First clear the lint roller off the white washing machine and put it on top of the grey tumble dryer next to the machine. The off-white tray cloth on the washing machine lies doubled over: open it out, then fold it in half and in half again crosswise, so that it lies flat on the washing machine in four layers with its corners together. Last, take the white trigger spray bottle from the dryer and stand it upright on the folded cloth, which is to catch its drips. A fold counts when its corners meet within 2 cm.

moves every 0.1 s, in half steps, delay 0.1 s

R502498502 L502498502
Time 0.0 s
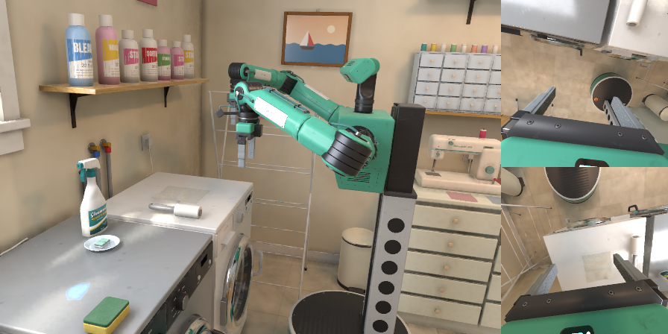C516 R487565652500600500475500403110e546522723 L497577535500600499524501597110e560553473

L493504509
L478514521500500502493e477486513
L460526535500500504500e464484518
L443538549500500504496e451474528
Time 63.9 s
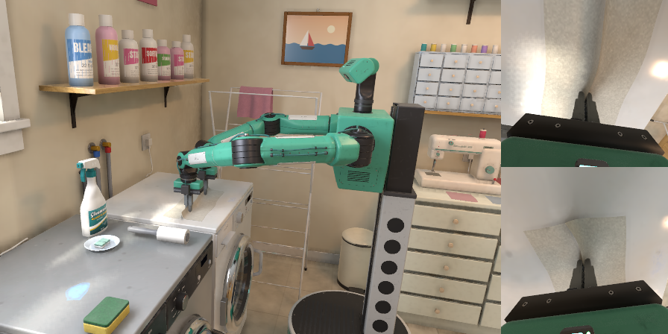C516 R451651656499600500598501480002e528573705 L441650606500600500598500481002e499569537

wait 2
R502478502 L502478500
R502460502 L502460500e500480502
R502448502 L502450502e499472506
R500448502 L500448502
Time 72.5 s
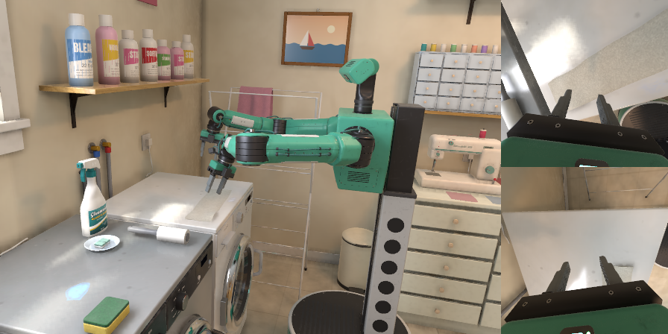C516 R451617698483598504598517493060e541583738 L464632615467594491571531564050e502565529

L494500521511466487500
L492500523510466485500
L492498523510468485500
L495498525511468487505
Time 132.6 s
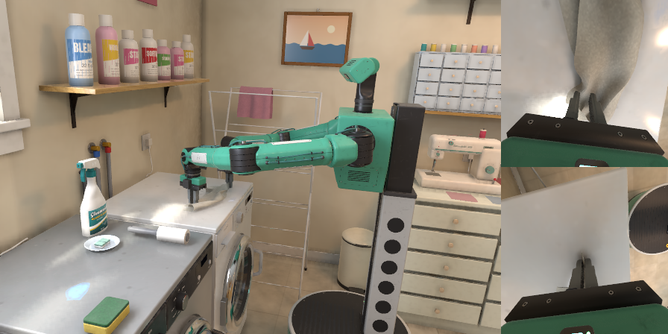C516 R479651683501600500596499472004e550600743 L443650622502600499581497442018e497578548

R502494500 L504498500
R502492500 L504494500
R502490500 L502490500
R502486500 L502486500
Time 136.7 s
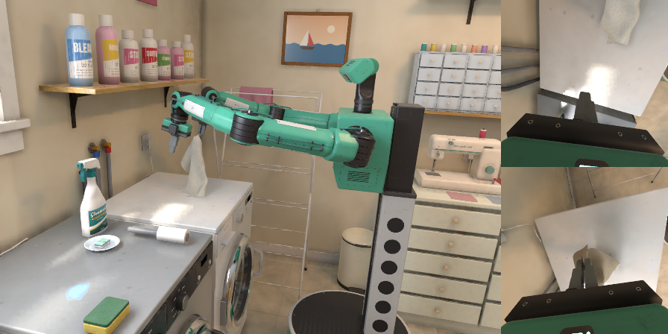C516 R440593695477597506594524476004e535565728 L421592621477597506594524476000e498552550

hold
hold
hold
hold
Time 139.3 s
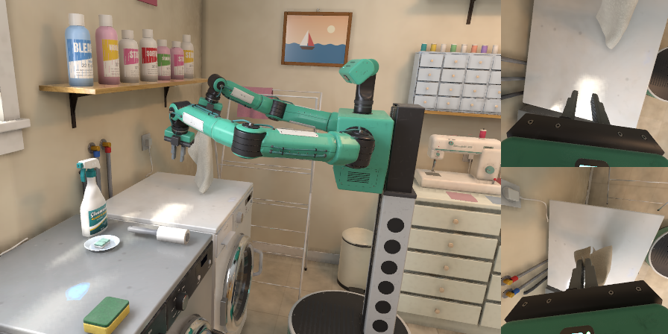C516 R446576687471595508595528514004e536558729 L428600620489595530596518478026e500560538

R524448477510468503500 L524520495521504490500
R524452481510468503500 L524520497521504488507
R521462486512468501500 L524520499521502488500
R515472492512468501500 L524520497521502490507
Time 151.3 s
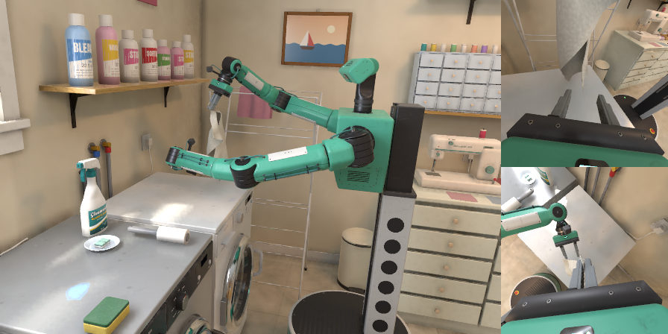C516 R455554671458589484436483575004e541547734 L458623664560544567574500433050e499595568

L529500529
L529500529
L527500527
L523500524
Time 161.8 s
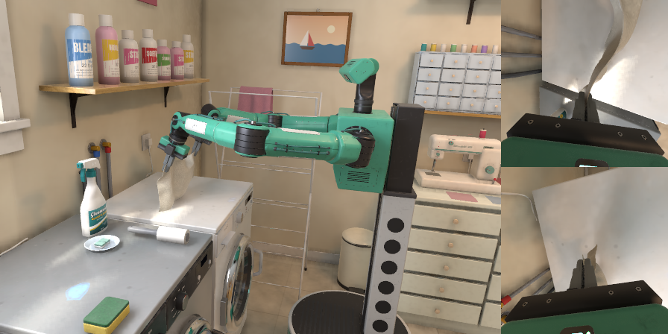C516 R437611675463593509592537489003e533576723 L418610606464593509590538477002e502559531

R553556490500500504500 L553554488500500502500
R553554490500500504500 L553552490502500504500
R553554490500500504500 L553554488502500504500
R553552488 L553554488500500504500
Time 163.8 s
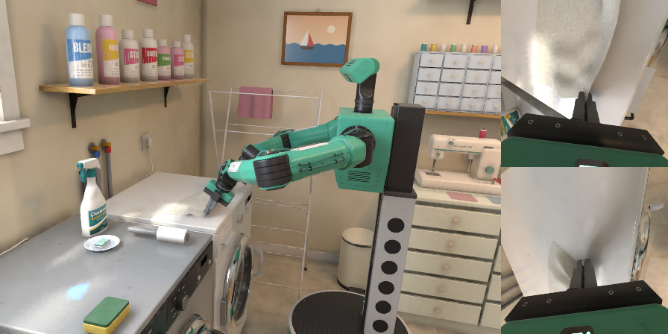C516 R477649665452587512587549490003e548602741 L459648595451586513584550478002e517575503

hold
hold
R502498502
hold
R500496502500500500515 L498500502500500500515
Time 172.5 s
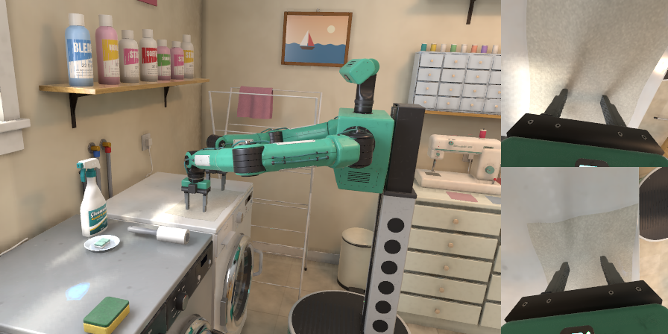C516 R464646658500600500595500470061e535596718 L448651610500600500596500474065e500575535

R502526502
R502522502
R502512500
hold
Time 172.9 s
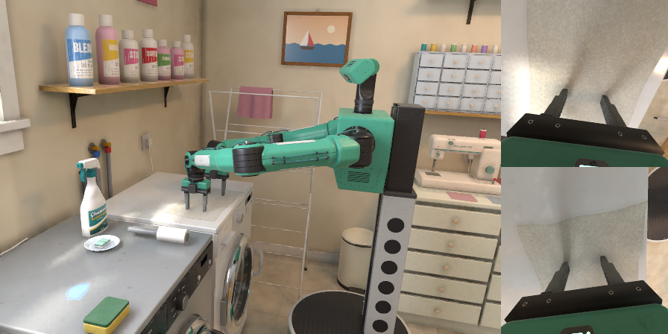C516 R464652658500600500595500470061e536599718 L448651610500600500596500474065e500575535

R502506500500500500497
hold
hold
hold
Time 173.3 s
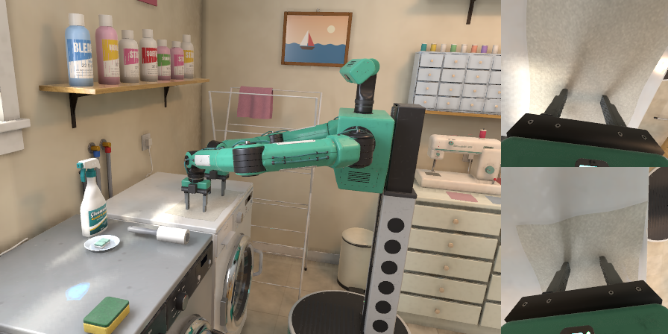C516 R464652658500600500595500470058e536599718 L448651610500600500596500474065e500575535

hold
R500506502500500500490 L502506500498500500490
R498506502500500500490 L500506500498500500490
R498506502500500500490 L498506500500500500490
R496506502500500500490 L498506502500500500490
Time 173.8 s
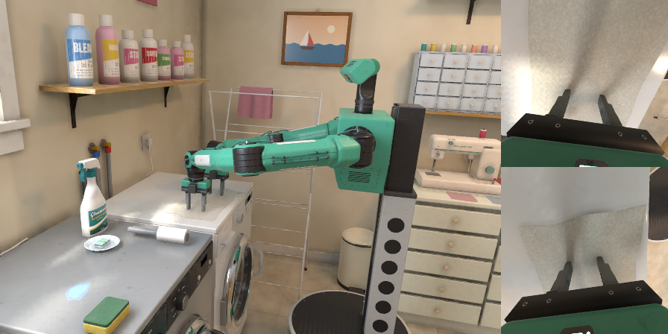C516 R464652658500600500595500470039e535599718 L447651610500600500596500474055e500575535

R496506502500500500490 L498506502500500500490
R498506502500500500490 L498506502
R498506502500500500490 L498506500500500500490
R498506502500500500490 L498506500500500500490
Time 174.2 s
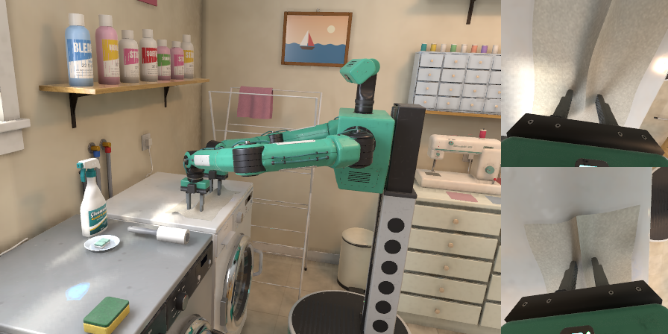C516 R463652658500600500595500470019e535599717 L447651610500600500596500474036e500575536

R498506502502500500491 L498506500498500500490
R496506502502500502491 L498504500498500500490
R496504502500500500495 L498504502500500500490
L498504502500500500490
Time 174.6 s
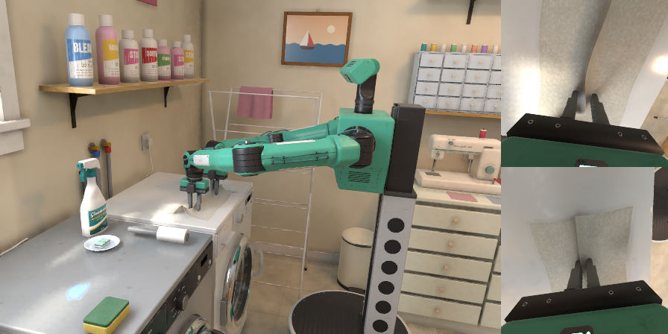C516 R463652658500600501595500470002e535598717 L446651610500600500596500474016e500575536

R500502502 L500502500500500500492
R500500502 L500500500500500500493
R500498502 L502498500500500500495
R502496502 L502496500
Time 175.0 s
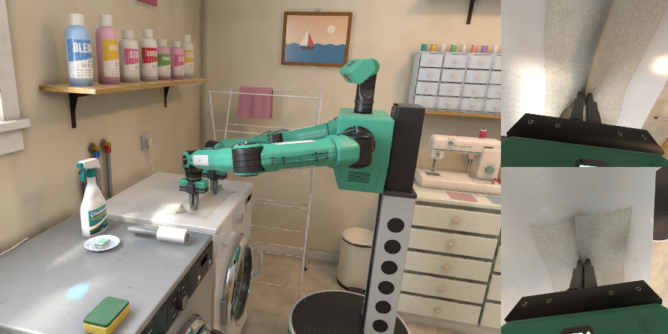C516 R462652658501600500595500470002e535598716 L445651611500600500596500474006e500575537

R502490502 L502490500
R500484502 L502484502
R494472503500498502500 L500474502
R487462506500494502500 L494464503e495480513
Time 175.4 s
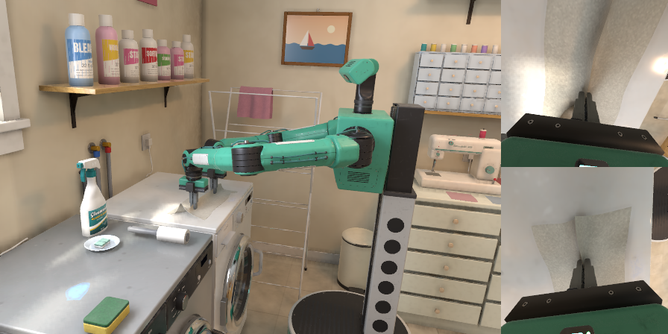C516 R461649658500600500595500470002e535597717 L445649611500600500596500474002e500575536

R483456506500492500500 L490456503500498500500
R479452506500492500500 L490454505500496500500
R475454509500494502500 L489456505498496500500
R471456509500492504500 L483454506498496502500
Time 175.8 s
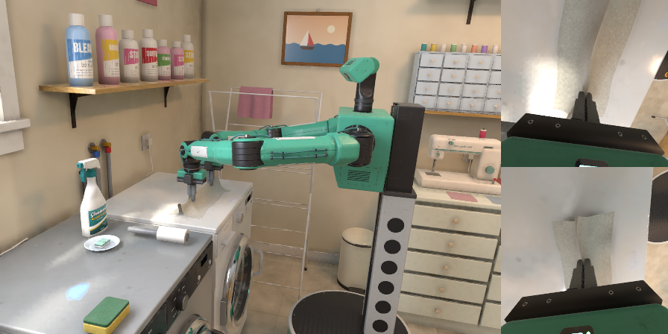C516 R457640660500600500597500475002e533591715 L443640611500600500597500475002e499570537

R467460510501492506500 L479458506501496506500
R461462510503492510500 L475460507503494512500
R459464511504492514500 L471462507504494514500
R459466511504492514500 L471464507502496514500
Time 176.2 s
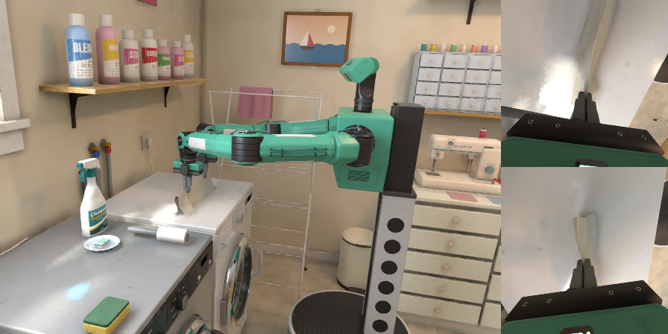C516 R448632661494600502598506481002e530584711 L437631612495600501598506479002e499567539

R463470512503494512500 L473468509501496512500
R471476509501494510500 L479474506501496510500
R485486506 L488484503
hold
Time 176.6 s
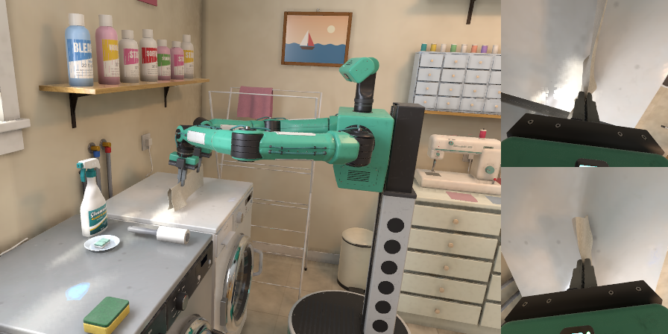C516 R440626663487599503598514486002e529580708 L431625614487599502597513482002e499564540

L504498500500500502500
hold
hold
L502498502
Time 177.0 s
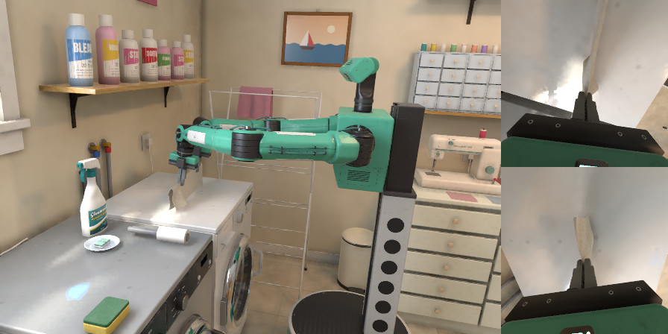C516 R440626663486599503598514486002e529579708 L431625614486599502597514482002e499564540

hold
R504496504
hold
hold
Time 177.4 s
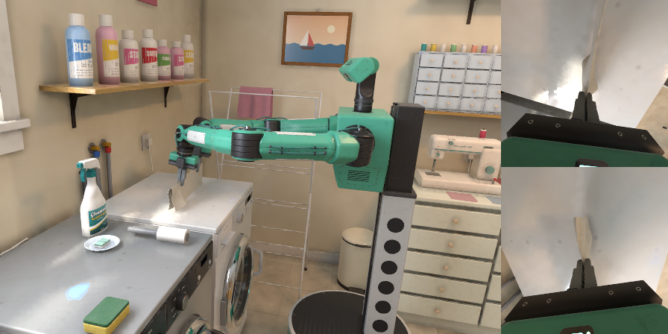C516 R440626664486599503598514486002e529579708 L431625614486599502597514482002e499564540

hold
hold
hold
hold
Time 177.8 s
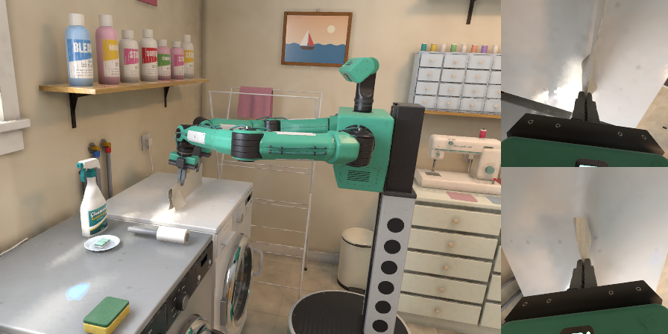C516 R440626664486599503598514486002e529579708 L431625614486599502597514482002e499564540

hold
hold
hold
hold
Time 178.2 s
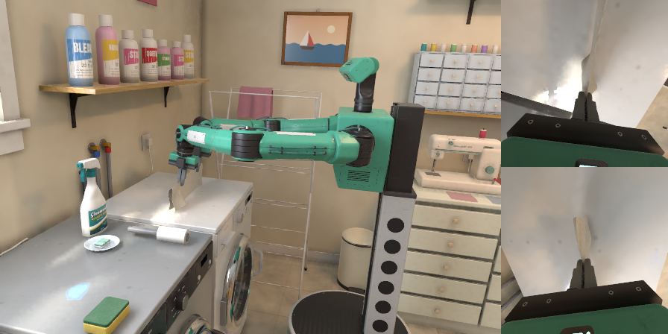C516 R440626664486599503598514486002e529579708 L431625614486599502597514482002e499564540

hold
hold
hold
hold
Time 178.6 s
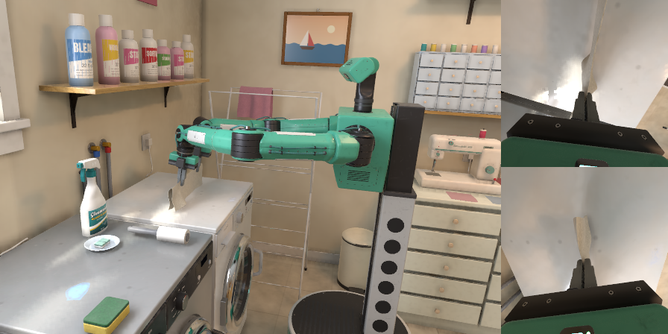C516 R440626664486599503598514486002e529579708 L431625614486599502597514482002e499564540

hold
hold
R508502501504500516500 L508502499502500516500e506498481
R514506500507500531500 L514506498505500532500e515494454
R520508500506500538500 L518506498506500538500
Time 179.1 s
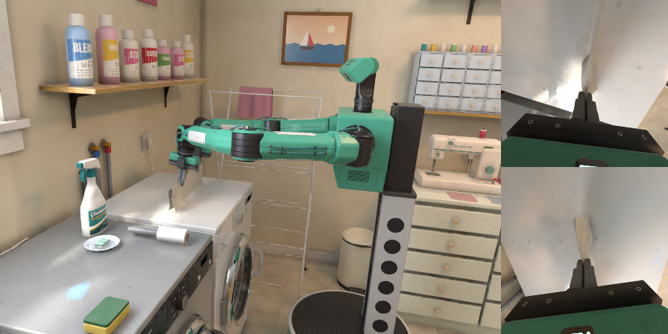C516 R440626664482598504597519486002e530580711 L431626614482598503597519482002e499563538

R520508500506500536500 L520508498506500536500
R528520497505500528500 L530520499505500528500
R536532494502500522500 L538530496504500522500
R542536495502500518500 L540536494502500518500
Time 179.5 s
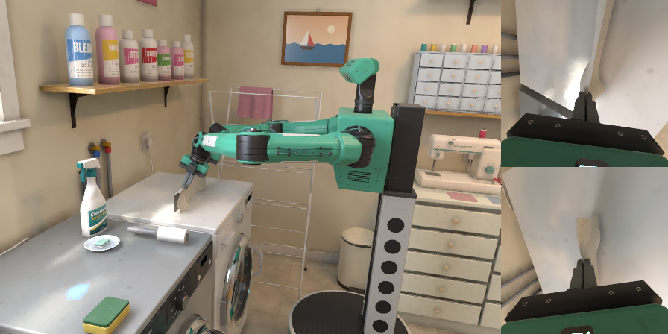C516 R445629663458590508589543488002e534586723 L436629613458590507589543484002e503564527

R542536495504500516500 L540536496502500516500
R542536493504500518500 L542536495502500518500
R542536493502500518500 L542534493504500518500
R540532496502500514500 L542532493504500514500e508520485
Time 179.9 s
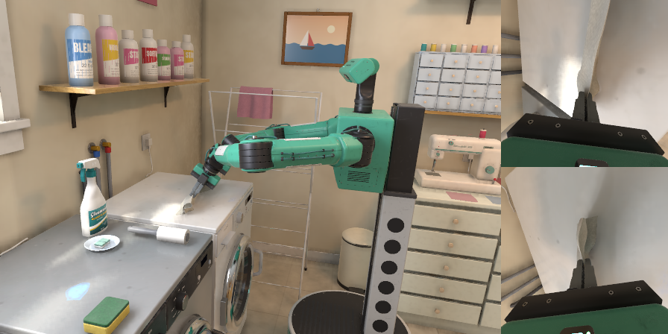C516 R453638661446583510583555489002e539593730 L444637612446584509582555485002e506569521

R538530496503500512500 L538528494501500512500
R536528496503500510500 L538528496501500510500
R536526496501500506500 L536526496501500508500
R534522496500500504500 L534522494501500506500
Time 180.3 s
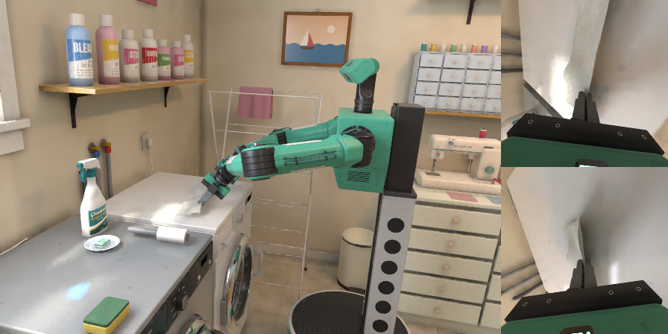C516 R462645660438577512577563490002e543598734 L453644610438578511577563486002e508573517

R530520495500500504500 L530518495500500504500
R518510498500500504500 L518510498
R508502501 L508502499500500502500
L502498502
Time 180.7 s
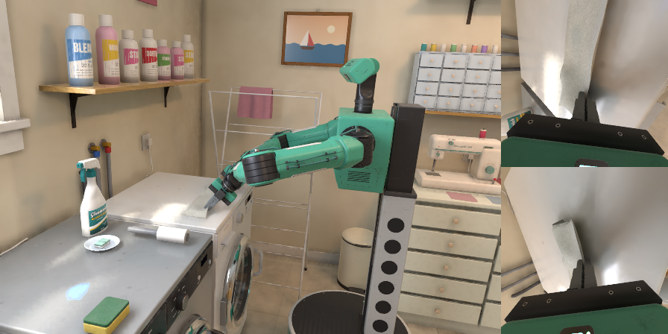C516 R467649659435575512575566490002e545602735 L458648609436576511575565486002e509577515

hold
hold
hold
R498494500500500500513 L498492502498500500513
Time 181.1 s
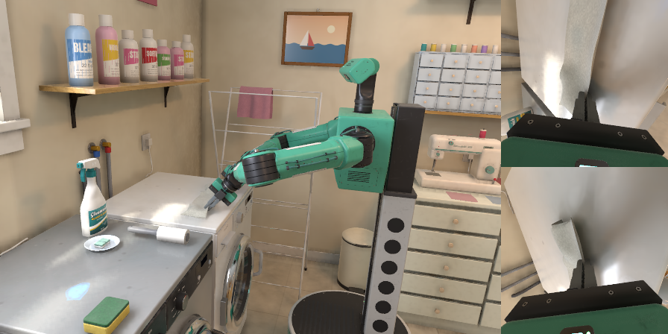C516 R467649659435575512575566490002e545602735 L458648609436576512574565487002e509577515

R492488503500500500528 L494488503498500500528
R490486503 L492486503
R494490503 L494490501
R500492500 L498492500
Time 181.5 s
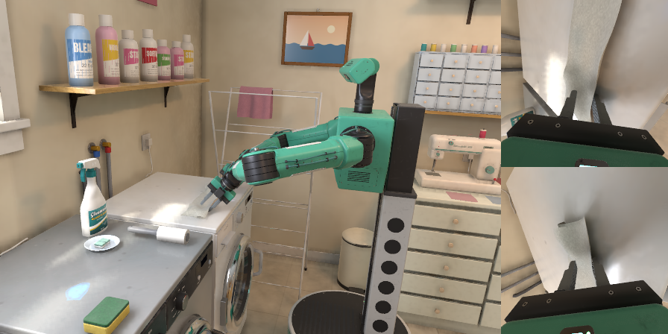C516 R465647659436576512575565490030e544601735 L457646609436576511574565486030e509576516

R508494499 L508496499
R518496498 L518496500
R526496497 L528494497
R540490496e503498508 L540490496e507494491
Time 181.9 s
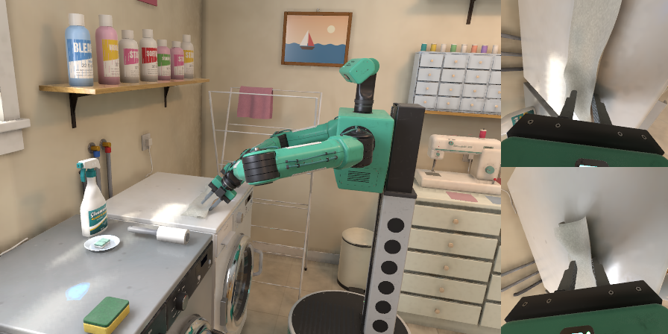C516 R467646659435575512575566490030e544601735 L459646609436576511574565486030e509576515

R546482493e503492510 L544482493e507490487
R530464495 L529464493e507482487
R506450497498500498503 L509450493500498500500
R488450497493498493500 L491450491504492496500
